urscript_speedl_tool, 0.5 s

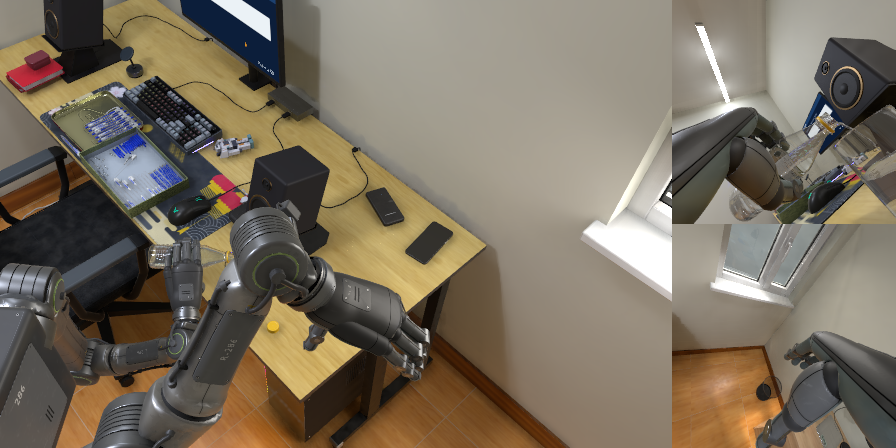R 56 756 433, 0 100 0, 100 0 -4, 114, tips 18 -13 147, 25 124 148, 5 125 149, -15 125 145, -33 123 122. L -327 1300 995, -15 34 93, -1 94 -34, 50, tips 21 -20 148, 25 -88 149, 5 -88 150, -14 -89 144, -32 -83 130. Camera 1415, 2 76 65, 100 -3 0

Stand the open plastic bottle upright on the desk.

speedl(in_tool([0.000, 0.000, 0.000, 0.00, 0.00, 0.00]), a=5) # right
rq_move(0) # right
set_thumb([0.000, 0.000, 0.000]) # right
set_index([0.000, 0.000, 0.000]) # right
set_middle([0.000, 0.000, 0.000]) # right
set_ring([0.000, 0.000, 0.000]) # right
set_little([0.000, 0.000, 0.000]) # right
speedl(in_tool([0.005, 0.027, 0.010, -0.06, 0.13, -0.35]), a=5) # left
rq_move(176) # left
set_thumb([0.000, 0.000, 0.000]) # left
set_index([0.000, 0.000, 0.000]) # left
set_middle([0.000, 0.000, 0.000]) # left
set_ring([0.000, 0.000, 0.000]) # left
set_little([0.000, 0.000, 0.000]) # left
